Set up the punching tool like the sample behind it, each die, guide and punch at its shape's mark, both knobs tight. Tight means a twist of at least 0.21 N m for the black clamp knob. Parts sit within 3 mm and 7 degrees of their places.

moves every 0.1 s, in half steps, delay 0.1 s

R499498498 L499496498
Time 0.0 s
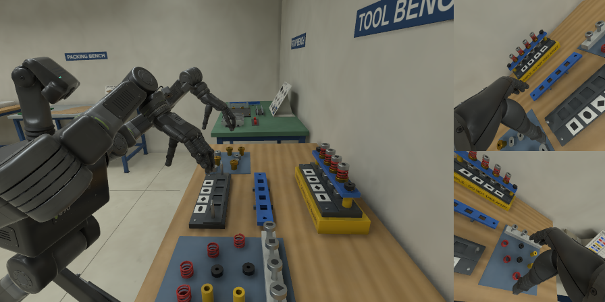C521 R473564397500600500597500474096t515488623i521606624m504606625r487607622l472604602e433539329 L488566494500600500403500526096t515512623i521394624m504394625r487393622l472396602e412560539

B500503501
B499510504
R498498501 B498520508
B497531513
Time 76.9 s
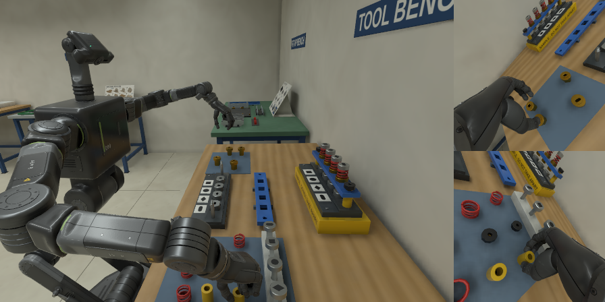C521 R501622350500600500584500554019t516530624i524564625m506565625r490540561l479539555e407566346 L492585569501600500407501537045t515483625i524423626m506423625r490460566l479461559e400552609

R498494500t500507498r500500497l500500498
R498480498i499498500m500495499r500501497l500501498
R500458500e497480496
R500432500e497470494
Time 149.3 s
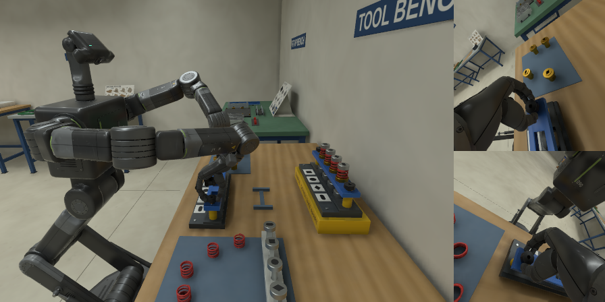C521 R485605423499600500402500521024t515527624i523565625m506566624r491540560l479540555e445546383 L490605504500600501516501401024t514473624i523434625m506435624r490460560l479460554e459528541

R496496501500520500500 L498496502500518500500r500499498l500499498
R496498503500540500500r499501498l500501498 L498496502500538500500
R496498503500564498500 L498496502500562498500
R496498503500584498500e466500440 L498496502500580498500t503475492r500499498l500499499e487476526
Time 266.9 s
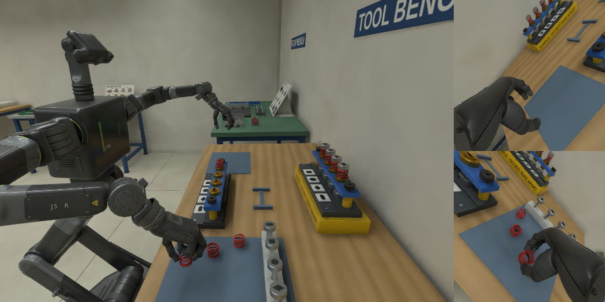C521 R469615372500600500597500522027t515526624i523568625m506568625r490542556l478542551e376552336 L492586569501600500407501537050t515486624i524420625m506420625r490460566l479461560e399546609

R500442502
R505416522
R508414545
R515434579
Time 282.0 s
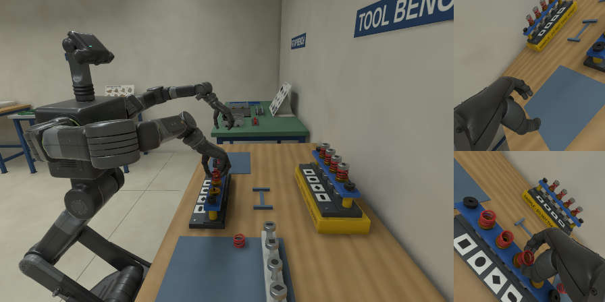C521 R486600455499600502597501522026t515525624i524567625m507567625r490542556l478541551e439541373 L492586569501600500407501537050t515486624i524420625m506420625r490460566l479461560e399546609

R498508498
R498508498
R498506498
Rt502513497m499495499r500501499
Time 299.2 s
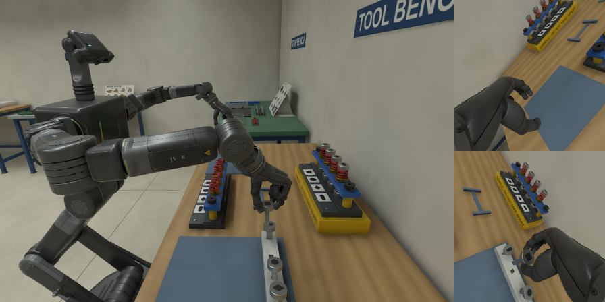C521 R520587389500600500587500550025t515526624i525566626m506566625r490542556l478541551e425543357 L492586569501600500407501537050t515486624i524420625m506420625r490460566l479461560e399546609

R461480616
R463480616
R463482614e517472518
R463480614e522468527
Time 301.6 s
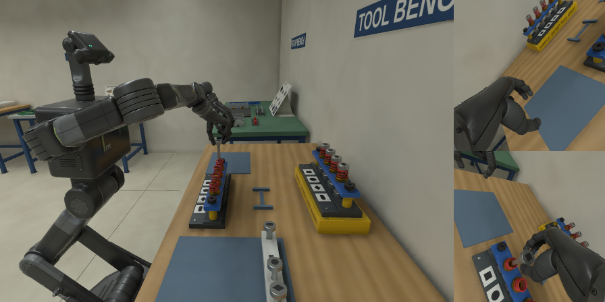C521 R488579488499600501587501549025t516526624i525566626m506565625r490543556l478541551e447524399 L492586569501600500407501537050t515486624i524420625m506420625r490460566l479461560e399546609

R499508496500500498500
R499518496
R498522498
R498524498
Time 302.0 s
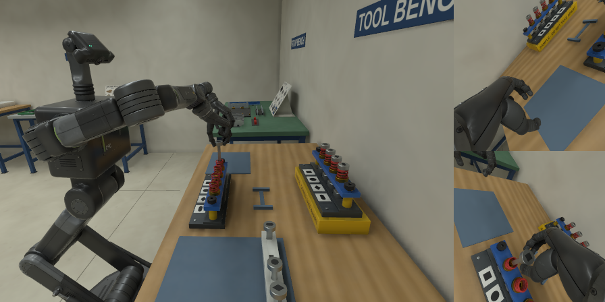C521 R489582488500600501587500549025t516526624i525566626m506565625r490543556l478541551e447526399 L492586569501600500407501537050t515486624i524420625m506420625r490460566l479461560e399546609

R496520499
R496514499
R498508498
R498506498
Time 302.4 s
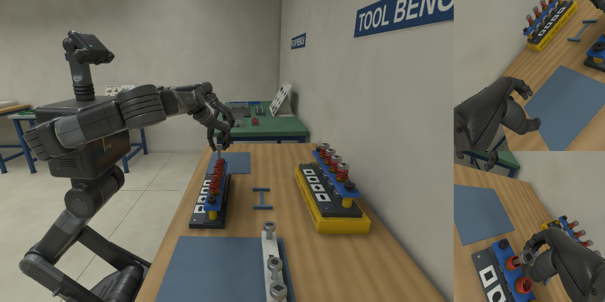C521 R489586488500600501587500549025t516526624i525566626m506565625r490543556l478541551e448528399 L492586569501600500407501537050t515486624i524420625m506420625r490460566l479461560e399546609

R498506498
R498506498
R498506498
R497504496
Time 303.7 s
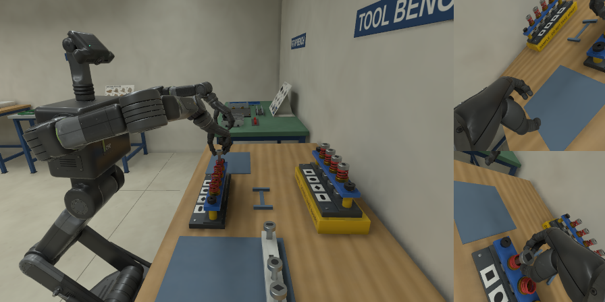C521 R489592488500600500587500549025t516526624i525566626m506565625r490543556l478541551e449531399 L492586569501600500407501537050t515486624i524420625m506420625r490460566l479461560e399546609

R498524498
R497518496t502522493i497487496m500490496
R498508498t501508498i499495499m500497499
Rt500499500i500501500m500501500
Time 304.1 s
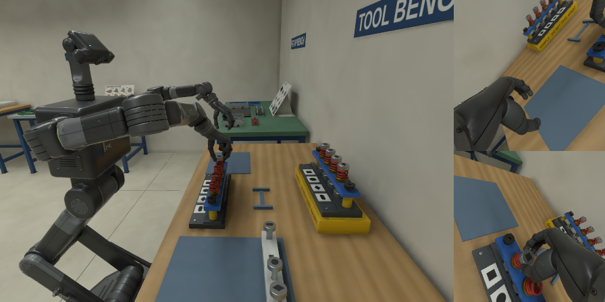C521 R489597488500600500587500549026t515525624i524566626m506565625r490543556l478541551e449533399 L492586569501600500407501537050t515486624i524420625m506420625r490460566l479461560e399546609

Rt500499500
Rt500499500i500502500m500502500
Rt500499500i500502500m500502500
Rt500496500i500506500m500506500r500499501l500499501
Rt500493500i500508500m500508500r500499502l501497503
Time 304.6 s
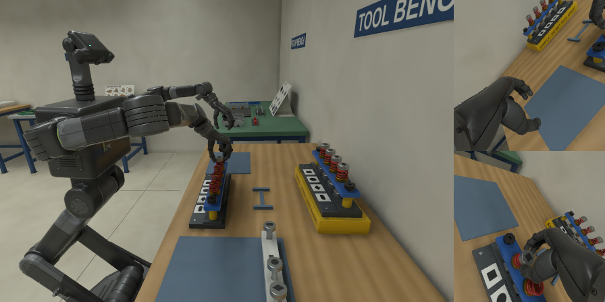C521 R489597488500600501587500549034t515521624i525571626m506570626r490543556l478541551e449533400 L492586569501600500407501537050t515486624i524420625m506420625r490460566l479461560e399546609

Rt500495500i499506500r500499505l501498505
Rt500498500r500499504
Rr500499506
Rr500499505l500501503
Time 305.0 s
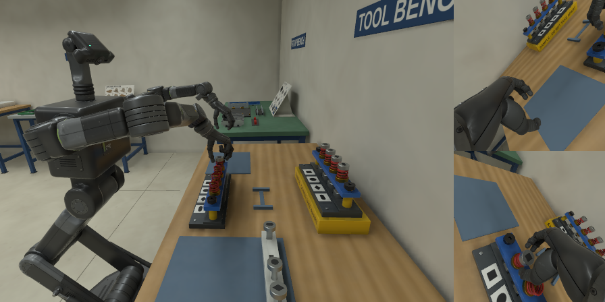C521 R489597488500600501587500549044t515517624i524577626m506576626r490541562l479539556e449533400 L492586569501600500407501537050t515486624i524420625m506420625r490460566l479461560e399546609

Rr500499504
Rr500500502l500500503
hold
hold
R499470494
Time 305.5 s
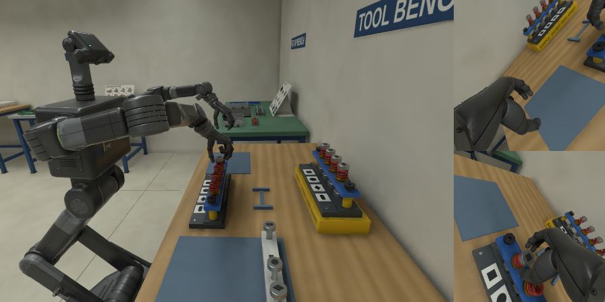C521 R489597488500600501587500549044t515517624i524577626m506576626r490540566l478539559e449533400 L492586569501600500407501537050t515486624i524420625m506420625r490460566l479461560e399546609

R500446486t500499500m501501500
R510438454
R517456419498498500500e473478437
R526478392
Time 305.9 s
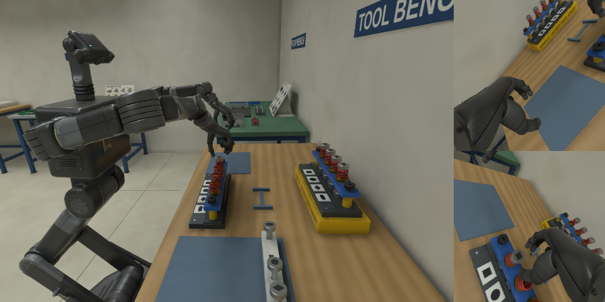C521 R491588480500600500587500550045t515516624i524577626m507577626r490540566l478539559e446529392 L492586569501600500407501537050t515486624i524420625m506420625r490460566l479461560e399546609

R527498385500500500500
R527512383
R527512387e464522426
R529512385e461516433
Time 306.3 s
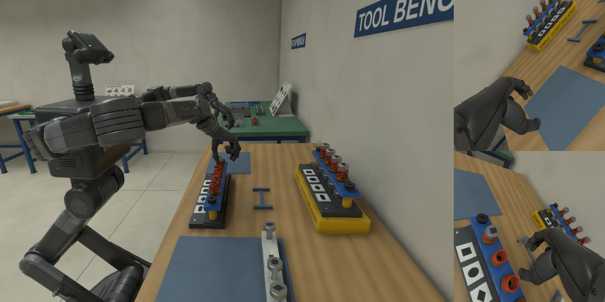C521 R496589457500600500587500550045t515516624i524577626m507577626r490540566l478539559e439532375 L492586569501600500407501537050t515486624i524420625m506420625r490460566l479461560e399546609

R531512385
R528512381
R528512381
R526512381e461522451
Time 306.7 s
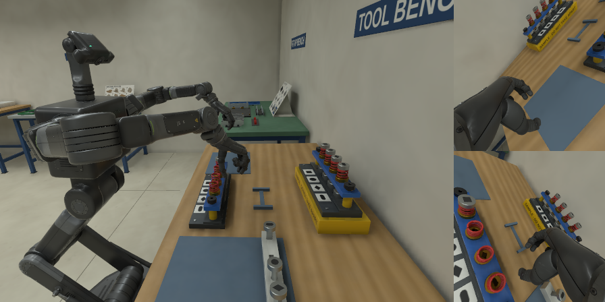C521 R503592435500600500587500550045t515516624i524577626m507577626r490540566l478539559e431537363 L492586569501600500407501537050t515486624i524420625m506420625r490460566l479461560e399546609

R527512385e464520460
R527512385e467518466
R527512387
R529510385
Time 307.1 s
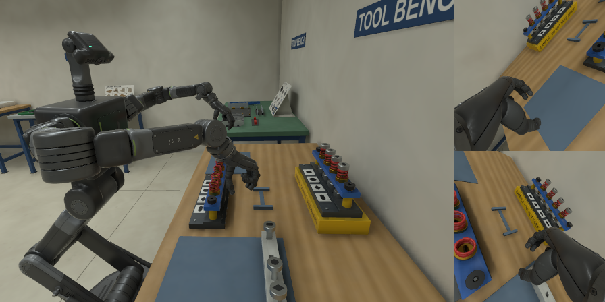C521 R508594412500600500587500550045t515516624i524577626m507577626r490540566l478539559e424541356 L492586569501600500407501537050t515486624i524420625m506420625r490460566l479461560e399546609

R529510385
R529510385
R529512385e491516493
R527512385
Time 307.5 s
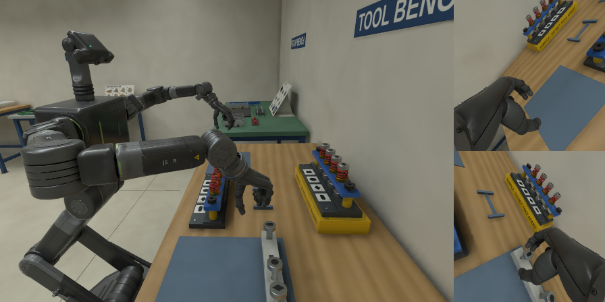C521 R514597389500600501587500550045t515516624i524577626m507577626r490540566l478539559e421546353 L492586569501600500407501537050t515486624i524420625m506420625r490460566l479461560e399546609

R529510385
R527512387
R526512394
R519514417
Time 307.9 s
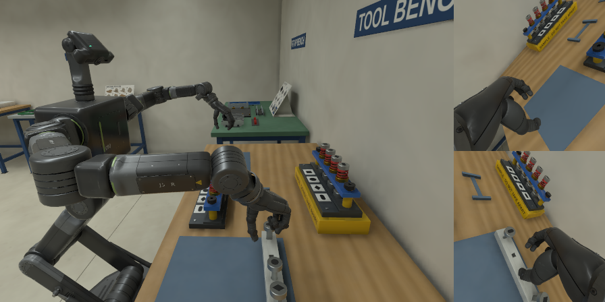C521 R520600367500600501587500550045t515516624i524577626m507577626r490540566l478539559e425550356 L492586569501600500407501537050t515486624i524420625m506420625r490460566l479461560e399546609

R513514444
R506510471
hold
hold
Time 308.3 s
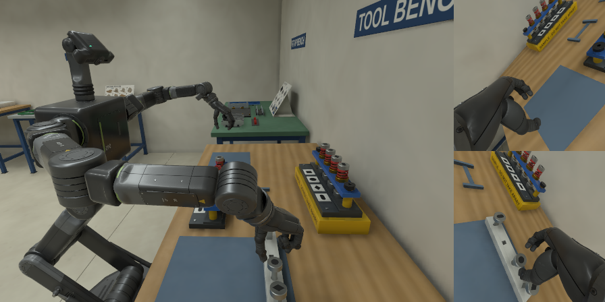C521 R522602359500600501587500550045t515516624i524577626m507577626r490540566l478539559e428552359 L492586569501600500407501537050t515486624i524420625m506420625r490460566l479461560e399546609

hold
R498506498
R500516498
R500528498
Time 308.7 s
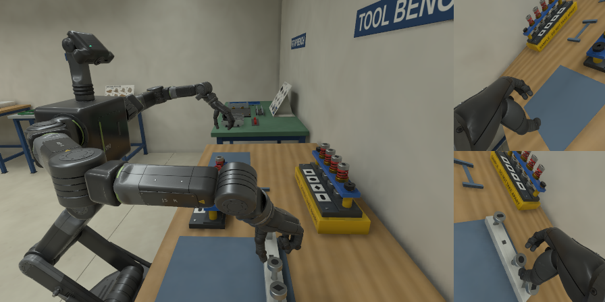C521 R522604359500600500587500550045t515516624i524577626m507577626r490540566l478539559e428553359 L492586569501600500407501537050t515486624i524420625m506420625r490460566l479461560e399546609

R500532500
R498530500e500508502
R498524500
R496514499
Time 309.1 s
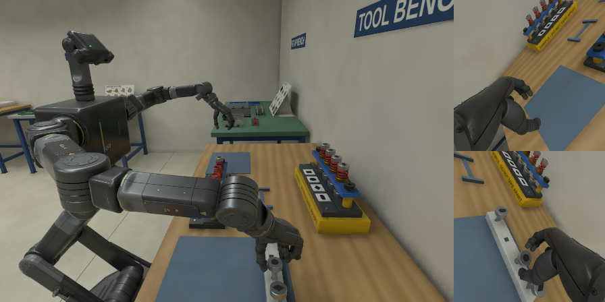C521 R523610359500600500587500550045t515516624i524577626m507577626r490540566l478539559e428555359 L492586569501600500407501537050t515486624i524420625m506420625r490460566l479461560e399546609

R498510500
R498502500
hold
hold
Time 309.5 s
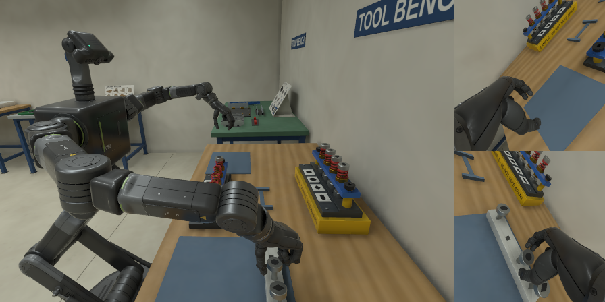C521 R522611359500600500587500550045t515516624i524577626m507577626r490540566l478539559e428556359 L492586569501600500407501537050t515486624i524420625m506420625r490460566l479461560e399546609

hold
Rt500506500i500493500m500494500
Rt500512500i500487500m500488500
Rt500512500i500487500m500487500
Rt500510500m500494500
Rt500505498i499495498m499498498
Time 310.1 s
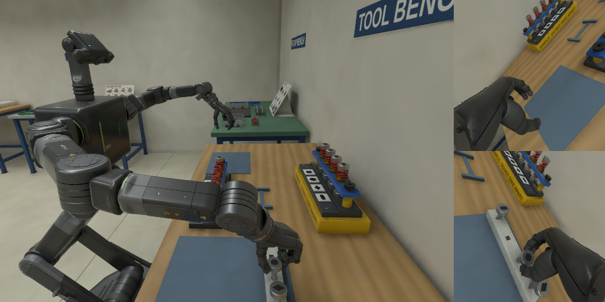C521 R522611359500600500587500550028t515523625i524567627m507566626r490540566l478539559e428556359 L492586569501600500407501537050t515486624i524420625m506420625r490460566l479461560e399546609

Rt502516495i498491496m499493496r500500498l501500498
Rt503526491i498486495m499488495r500500497
Rt503529490i498484495m500488495r500500497l501500497
Rm500488495r500500497
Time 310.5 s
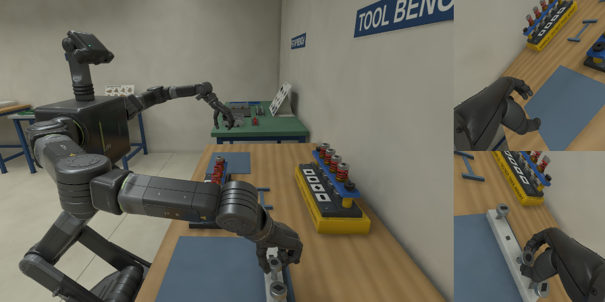C521 R522611359500600500587500550026t515525624i524566625m506566625r490540564l479539557e428556359 L492586569501600500407501537050t515486624i524420625m506420625r490460566l479461560e399546609

Rr500500497l500500498
Rm499487495r500500497l500500498
R498494498r500500497l500501498
R498480498
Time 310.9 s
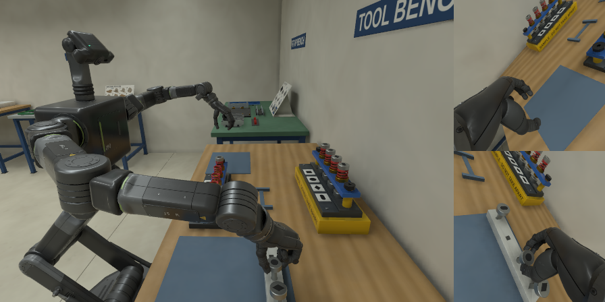C521 R522611359500600500587500550025t515525624i524566626m506566625r490540560l479539555e428556359 L492586569501600500407501537050t515486624i524420625m506420625r490460566l479461560e399546609

R498458498i497483495r500501497l500501498
R498432500
R496410501
R496406501r499501499l500501499
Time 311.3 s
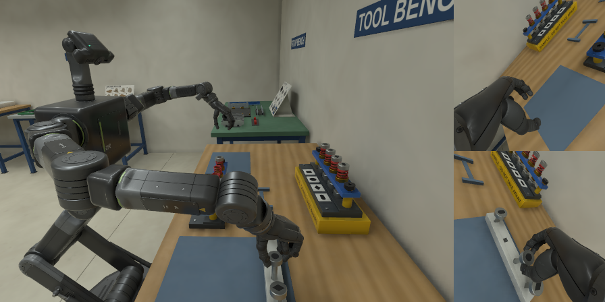C521 R522603359500600500587500550025t515525624i524566626m506566625r491541557l479541552e428551358 L492586569501600500407501537050t515486624i524420625m506420625r490460566l479461560e399546609

R498420500
R498450500
R498476500r500502499l500500499
R498492500
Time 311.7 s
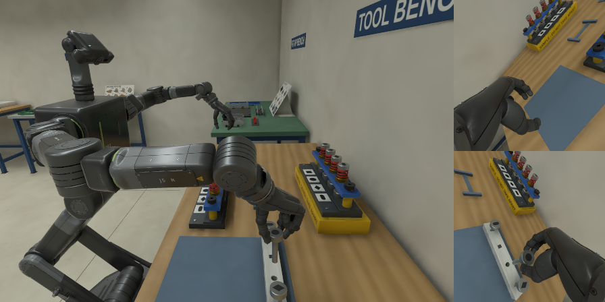C521 R522589359500600500587500550025t515525624i524566626m506566625r490542556l478542551e428547359 L492586569501600500407501537050t515486624i524420625m506420625r490460566l479461560e399546609

hold
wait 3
R498496500
R498496502
hold
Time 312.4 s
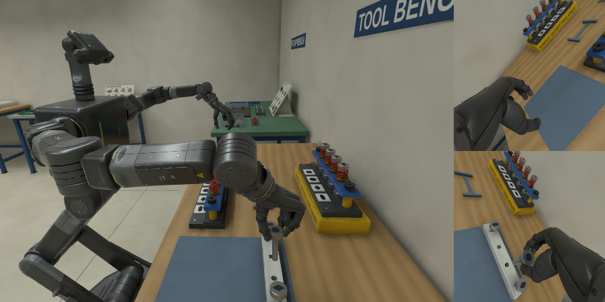C521 R522589359500600500587500550025t515525624i524566626m506566625r490543556l478542551e428547359 L492586569501600500407501537050t515486624i524420625m506420625r490460566l479461560e399546609

hold
hold
R488494528e480492485
R477490558e470486474
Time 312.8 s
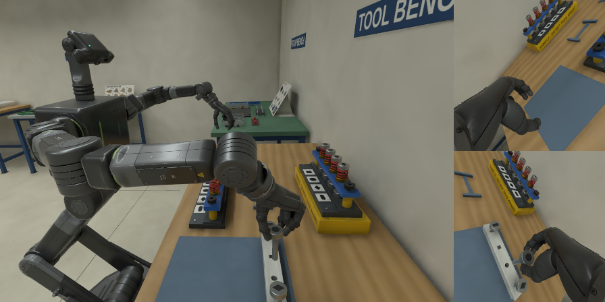C521 R522589360500600500587500550025t515525624i524566626m506566625r490543556l478542551e427546358 L492586569501600500407501537050t515486624i524420625m506420625r490460566l479461560e399546609

R469484587e462480471
R465480604e471480478
R463482616e478482485
R461480618e487478492
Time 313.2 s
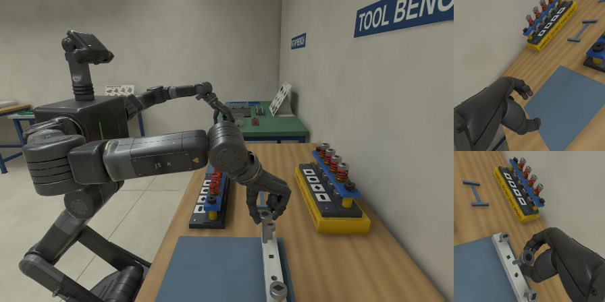C521 R517587378500600500587500550025t515525624i524566626m506566625r490543556l478542551e421542353 L492586569501600500407501537050t515486624i524420625m506420625r490460566l479461560e399547609

R461480614
R459482616
R461484614
R461482618e517476518
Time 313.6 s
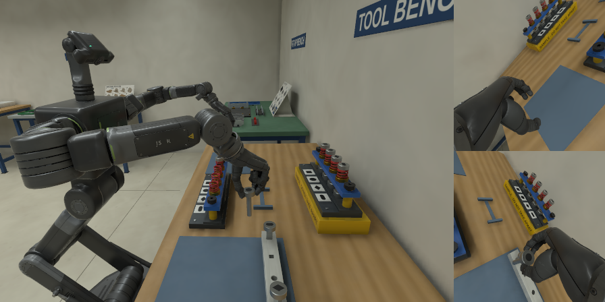C521 R509584401500600500587500550025t515525624i524566626m506566625r490543556l478542551e420538354 L492586569501600500407501537050t515486624i524420625m506420625r490460566l479461560e399546609

R461482618e521472523
R462480620e526466531
R463482616m500488495e531470536
R463480614e534470542
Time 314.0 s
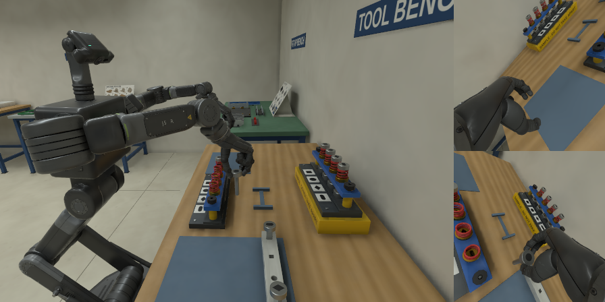C521 R502581424500600500587500550025t515525624i524566626m506566625r490543556l478542551e425532359 L492586569501600500407501537050t515486624i524420625m506420625r490460566l479461560e399546609

R461480616e537468550
R461480616e540468557
R461482616e541466565
R463482614e540468569
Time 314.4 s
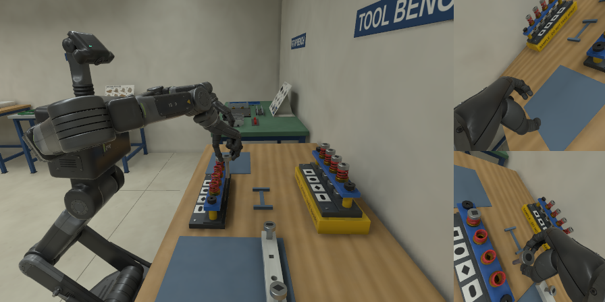C521 R495578448500600500587500550025t515525624i524566626m506566625r490543556l478542551e433526371 L492586569501600500407501537050t515486624i524420625m506420625r490460566l479461560e399546609

R464486608e536470572
R467494597e534480570
R477508568e525492551
R485520536e516502530
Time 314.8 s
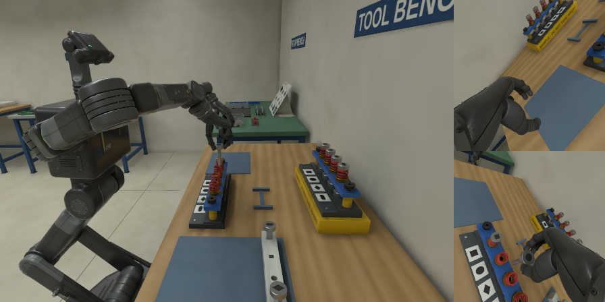C521 R488576469500600500587500550025t515525624i524566626m506566625r490543556l478542551e440522384 L492586569501600500407501537050t515486624i524420625m506420625r490460566l479461560e399546609

R493520509
hold
hold
hold
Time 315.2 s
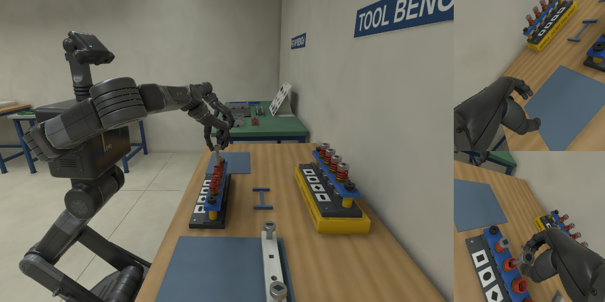C521 R487579472500600500587500550025t515525624i524566626m506566625r490543556l478542551e441522385 L492586569501600500407501537050t515486624i524420625m506420625r490460566l479461560e399546609

hold
R496502499500500502500
R496508499502500502500
R498516498502500502500
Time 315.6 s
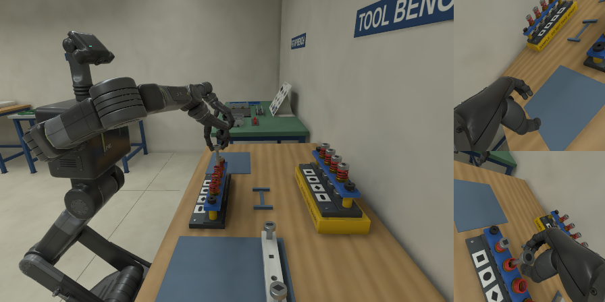C521 R487580472499600500587501550025t515525624i524566626m506566625r490543556l478542551e441523385 L492586569501600500407501537050t515486624i524420625m506420625r490460566l479461560e399546609

R497522496
R497524496
R498520498i497482494m500488496
R498514498
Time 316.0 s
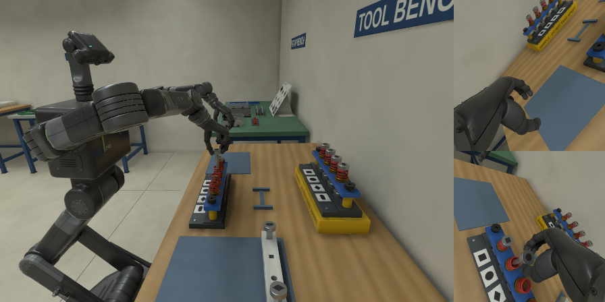C521 R487584472499600501587501550025t515525624i524566626m506566625r490543556l478542551e442526384 L492586569501600500407501537050t515486624i524420625m506420625r490460566l479461560e399546609

R498510498
R498506498
R498506498
R498504498
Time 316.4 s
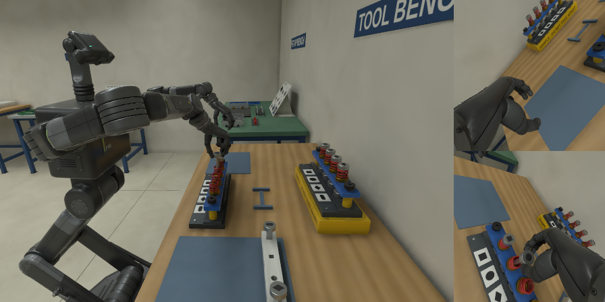C521 R487587472499600501587501550025t515525624i524566626m506566625r490543556l478542551e442527385 L492586569501600500407501537050t515486624i524420625m506420625r490460566l479461560e399546609

R498504498
R498506498
hold
R496506497
hold
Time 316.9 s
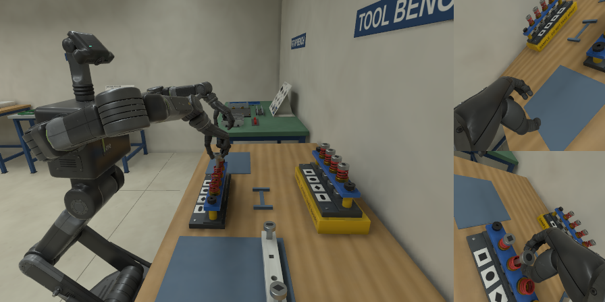C521 R487587472499600501587500550025t514525624i524566626m506566625r490543556l478542551e442527385 L492586569501600500407501537050t515486624i524420625m506420625r490460566l479461560e399546609

R497506496
hold
hold
R498486498
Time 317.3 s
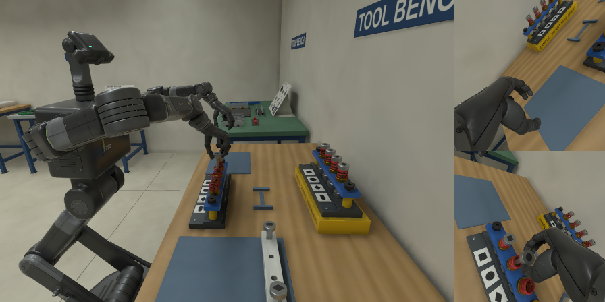C521 R487587472499600501587500550025t514525624i524566626m506566625r490543556l478542551e442527384 L492586569501600500407501537050t515486624i524420625m506420625r490460566l479461560e399546609

R498466498e494480503
R500448498e490470503
R498450498
R496468497
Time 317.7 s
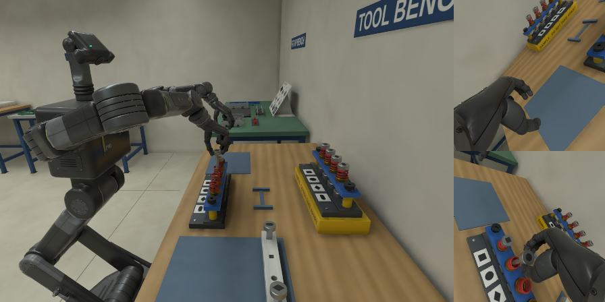C521 R487581472499600501587501550025t514525624i524566626m506566625r490543556l478542551e441523385 L493586569501600500407501537050t515486624i524420625m506420625r490460566l479461560e399546609

hold
hold
hold
hold
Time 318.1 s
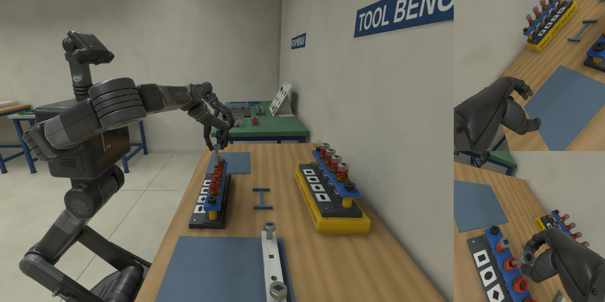C521 R487579472499600501587501550025t514525624i524566626m506566625r490543556l478542551e440523384 L492586569501600500407501537050t515486624i524420625m506420625r490460566l479461560e399546609

R498496498
hold
R497496496
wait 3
R500502498498500498500
R500510498
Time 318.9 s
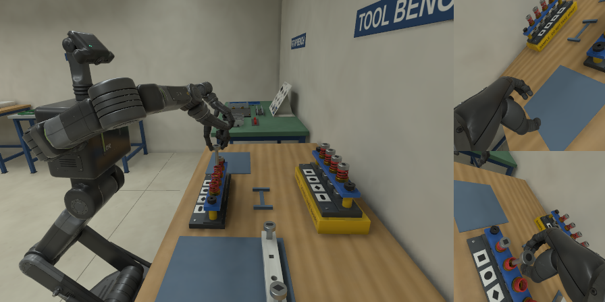C521 R487579471499600501587501550025t514525624i524566626m506566625r490543556l478542551e440523384 L492586569501600500407501537050t515486624i524420625m506420625r490460566l479461560e399546609

R500520498
R498524498500500498500t505528491
R498524498
R496520499
